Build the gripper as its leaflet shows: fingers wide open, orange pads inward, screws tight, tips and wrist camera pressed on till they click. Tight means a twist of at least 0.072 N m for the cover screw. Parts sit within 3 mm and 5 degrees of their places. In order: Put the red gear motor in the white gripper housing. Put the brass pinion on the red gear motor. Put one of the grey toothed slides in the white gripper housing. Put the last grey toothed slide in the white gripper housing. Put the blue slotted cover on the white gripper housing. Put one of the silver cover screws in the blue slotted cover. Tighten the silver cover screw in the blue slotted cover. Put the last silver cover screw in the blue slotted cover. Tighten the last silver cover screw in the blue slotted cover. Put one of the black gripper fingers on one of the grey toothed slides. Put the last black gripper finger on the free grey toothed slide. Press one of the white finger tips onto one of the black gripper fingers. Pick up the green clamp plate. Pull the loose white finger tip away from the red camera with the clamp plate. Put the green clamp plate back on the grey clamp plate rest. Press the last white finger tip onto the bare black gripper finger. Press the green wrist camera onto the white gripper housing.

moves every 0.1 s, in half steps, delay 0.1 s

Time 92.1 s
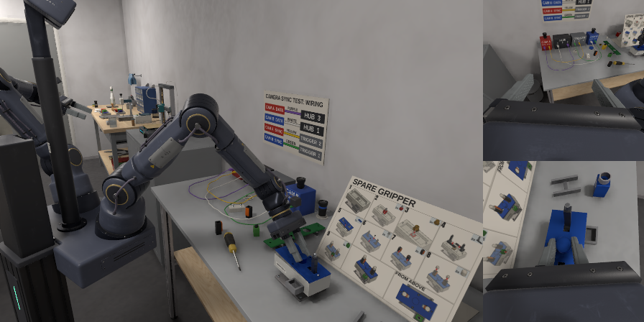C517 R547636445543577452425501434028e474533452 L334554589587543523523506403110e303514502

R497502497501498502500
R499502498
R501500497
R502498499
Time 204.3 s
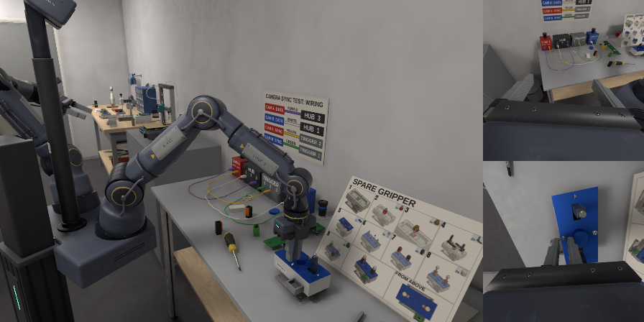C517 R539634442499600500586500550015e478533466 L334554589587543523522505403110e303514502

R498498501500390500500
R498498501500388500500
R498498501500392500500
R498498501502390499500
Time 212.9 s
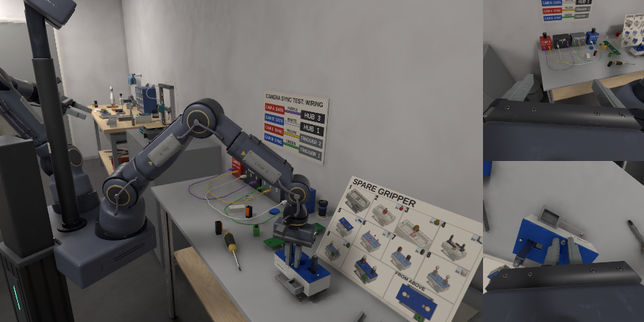C517 R539639442500600500412500547015e477535454 L334554589587543523523506403110e303515502

R498502501
R498502501
R498504501
R498498501
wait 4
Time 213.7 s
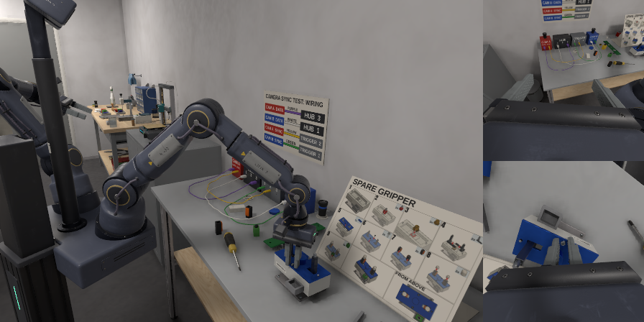C517 R538640442500600500412500547015e477535454 L334554589587543523523506403110e303515502

hold
R500498500500500500485
hold
hold
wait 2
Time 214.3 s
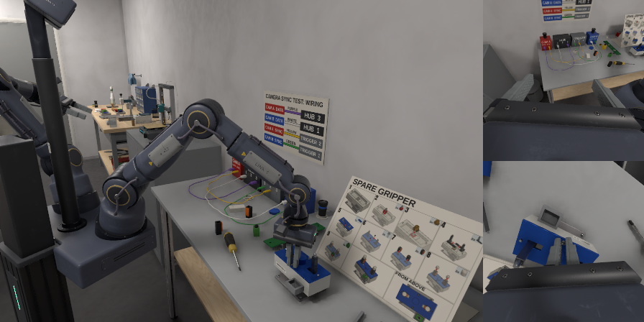C517 R539640442499600500412499547008e477535454 L334554589587544523523506403110e303515502

hold
R498498501500524500500
R498498501500566500500
R498498501500596500500
R498498501500606500500
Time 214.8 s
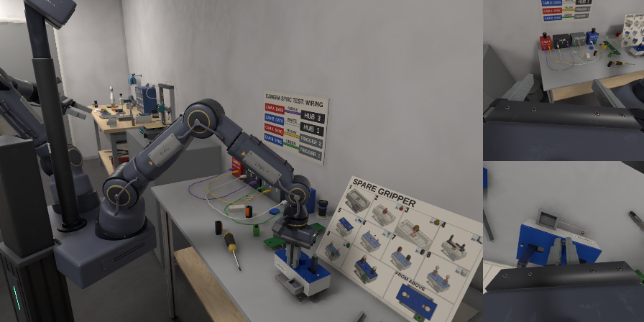C517 R539640442499600500424499565008e477535455 L334554589587543523523506403110e303515502

R498498501500610500500
R498498501500608500500
R498498501500610500500
R498498501498610501500
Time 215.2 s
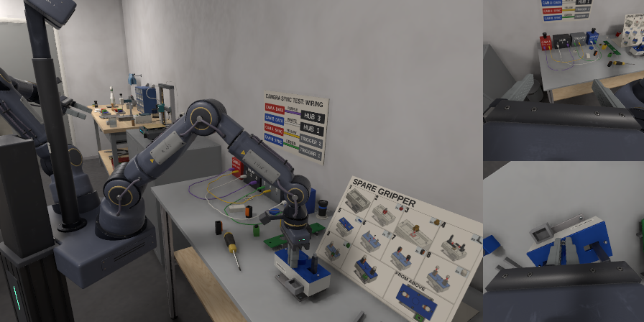C517 R539640442500600501492499600008e478535460 L334554589587544523523506403110e303515502

R498498501498610501500
R497498499500610500500
R497498499500610500500
R497498499500610500500
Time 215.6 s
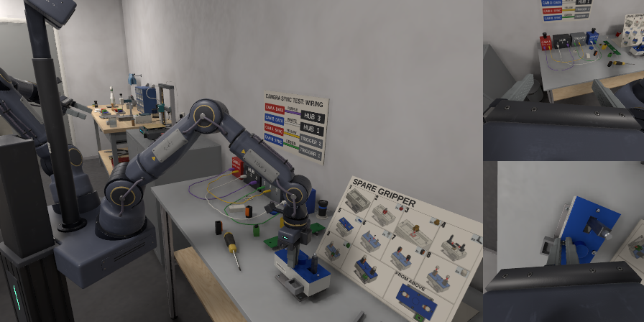C517 R539640442500600500566500575008e479536466 L334554589587544523523506403110e303515502

R497498499500608500500
R497498499500610500500
R497498499499610503500
R497498499499608503500
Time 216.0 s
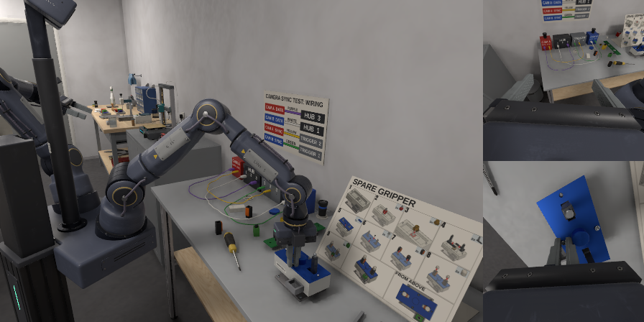C517 R539640442500600501600500505008e481537471 L334554589587544523523506403110e303515502

R497498499498610501500
R496498500500610500500
R496498500500586500500
R496498500498544501500
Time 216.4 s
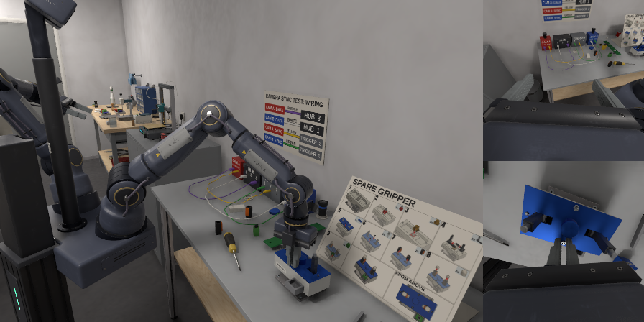C517 R539640442500600501573501432008e482539477 L335554589587544523523506403110e303515502

hold
hold
hold
R496498500500504500500
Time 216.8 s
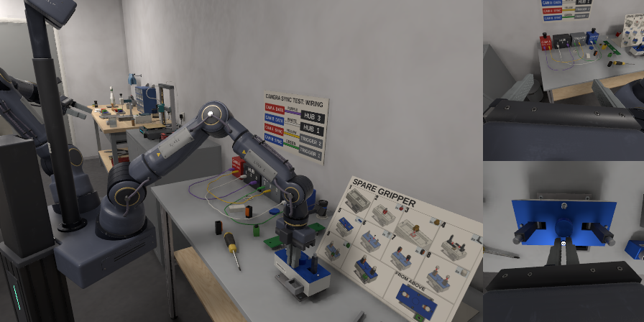C517 R539640442500600500558500419008e483540478 L335554589587544523523506403110e303515502

R496498500500510500500
R496498500500516500500
R496498500500522500500
R496498500500526500500
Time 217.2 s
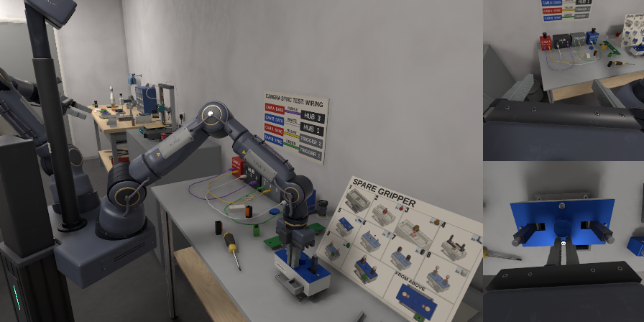C517 R539640442500600500552500415008e483540479 L335554589587544523523506403110e303515502

R496498500501526502500
R496498500501526502500
R496498500500528500500
R496498500500528500500
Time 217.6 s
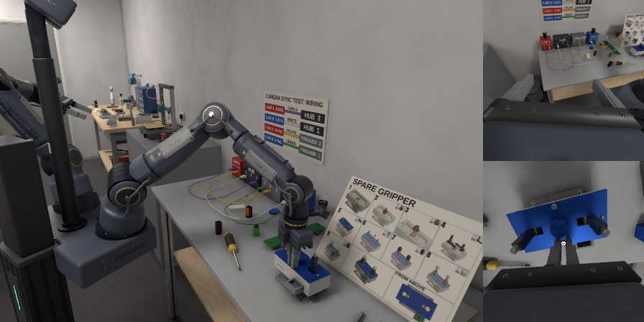C517 R539640442500600501535501406008e483541480 L335554589587544523523506403110e303515502

R496498500500528500500
R496498500498528501500
R496498500499528503500
R496498500501528502500
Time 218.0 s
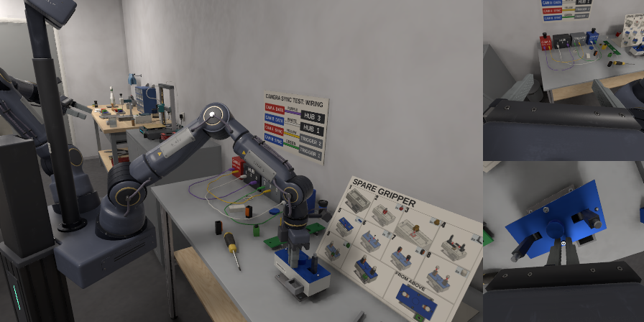C517 R539640442500600500514500401008e483542482 L335554589587544523523506403110e303515502

R496498500500526500500
R496498500500516500500
hold
hold
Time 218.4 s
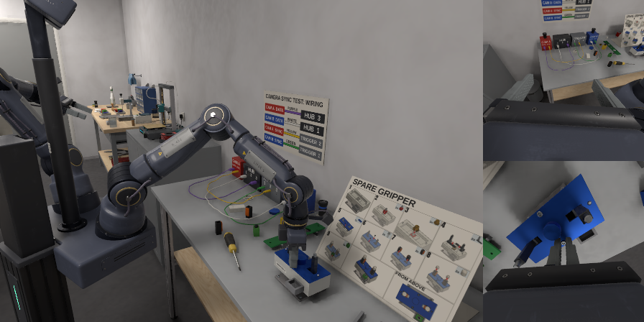C517 R539640442500600500497500400008e484543483 L335554589587544523523506403110e303515502

R496498500500500500514
R496498500500500500507
hold
hold
hold
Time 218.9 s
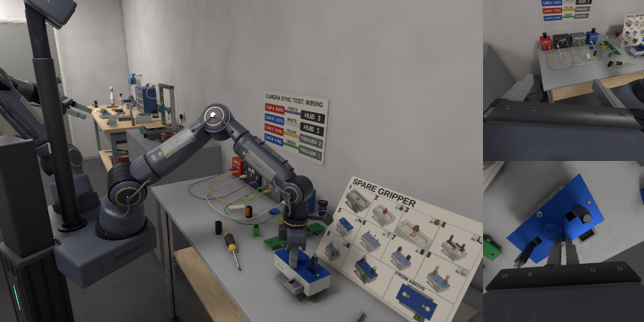C517 R539640442500600500496500400014e484543483 L335554589587544523523505403110e303515502

hold
R498496501500496500500
R498478501500484500500
R498462501500466500500
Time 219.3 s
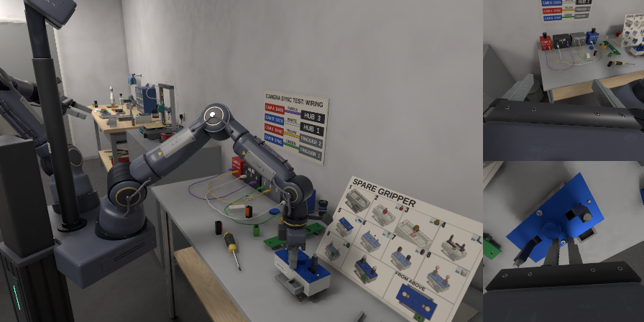C517 R538639442500600500498500400015e484543483 L334554589587544523522505403110e303515502

R500470500500434500500
R500488500500406500500
R500498500500392500500
R497498499500392500500
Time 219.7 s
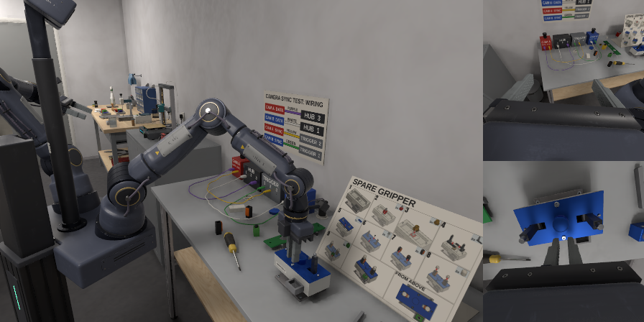C517 R539634442499600500549500413015e481538480 L334554589587543523522505403110e303515502

R498498501502392499500e493490477
R497498499502390499500
R500498500502388499500
R497498499500390500500
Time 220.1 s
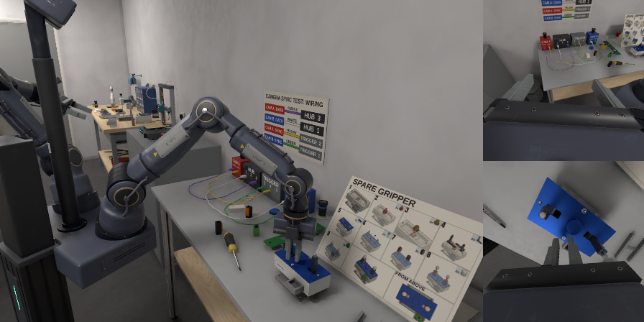C517 R539634442500600500597500474015e480536474 L334554589587544523522505403110e303515502

R498498501500392500500
R498498501500392500500
R498498501502390499500
R497498499502390499500
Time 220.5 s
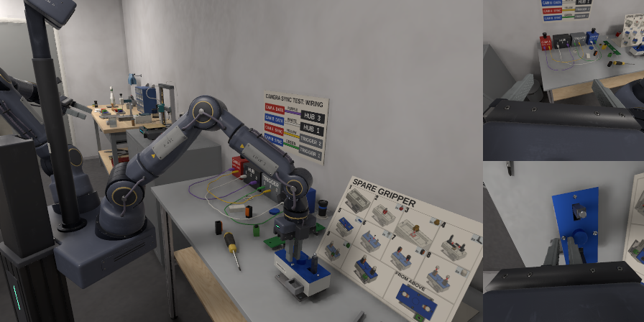C517 R539634442499600500586501551015e478534469 L334554589587543523522505403110e303515502

R497498499500390500500
R498498501500392500500
R499498503502390499500
R500498500502390499500
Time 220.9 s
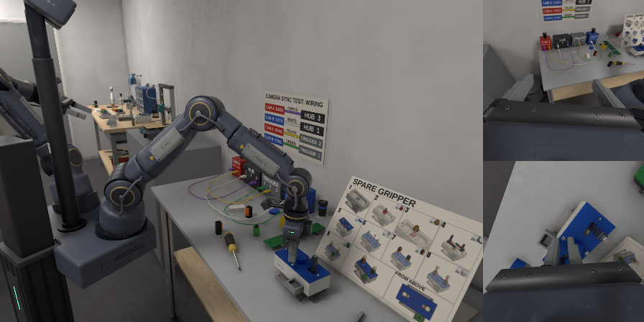C517 R539634442499600500523500597015e477533463 L334554589587543523522505403110e303515502

R497498499499392498500
R497498499499392498500
R498498501500392500500
R500502500500396500500
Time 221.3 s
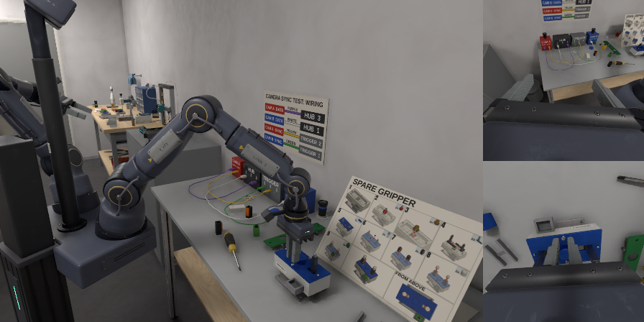C517 R539634442500600500446500584015e475532458 L334554589587543523522505403110e303515502

R498520501500420500500
R498534501500450500500
R498528501500476500500
hold
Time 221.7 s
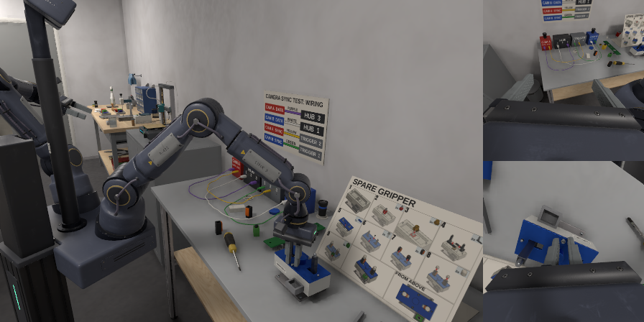C517 R539639442499600500412499548015e476534455 L334554589587543523522506403110e303515502

hold
hold
R497498499500500500485
hold
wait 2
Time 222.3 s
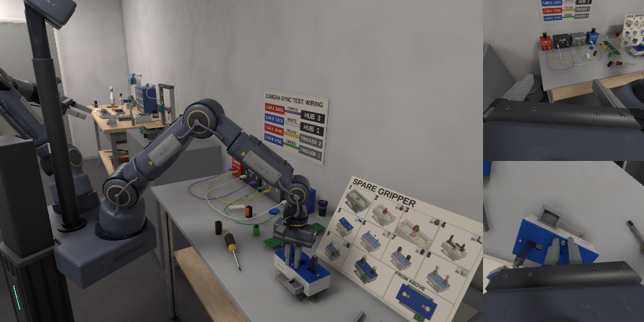C517 R539640442499600500411499546015e477535455 L334554589587543523523506403110e303515502

hold
hold
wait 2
R498498501500544500500
R498498501500588500500
